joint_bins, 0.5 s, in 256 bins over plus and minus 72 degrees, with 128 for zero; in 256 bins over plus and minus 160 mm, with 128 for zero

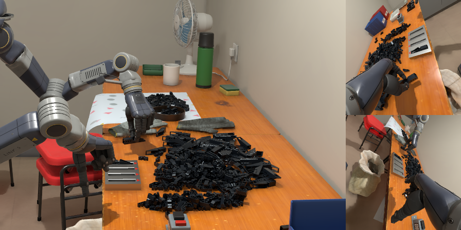R joints 88 41 -60 105 81 -94 -68, 405 -319 844, 26 3 -97, 41 90 14, 72, tips 15 -12 123, 16 105 124, 6 43 74, -9 40 67, -21 39 59. L joints 28 46 -47 84 56 -88 -36, 521 97 809, -2 5 -100, -41 91 6, 3, tips 15 -33 125, 16 -59 126, 6 -44 68, -10 -41 60, -21 -40 55. Torso joints 480. Base. Camera 413 -1566 1377, 13 95 -28, 99 -12 4

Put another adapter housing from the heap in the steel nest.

128 128 128 128 128 128 128 191 128 128 128 128 128 128 128 128 128 128 128 128 128 128 128 96 139 123 115 132 128 128 0 128 128 128 128 128 128 128 128 128 128 128 128 128 128 128 128 128 128 128
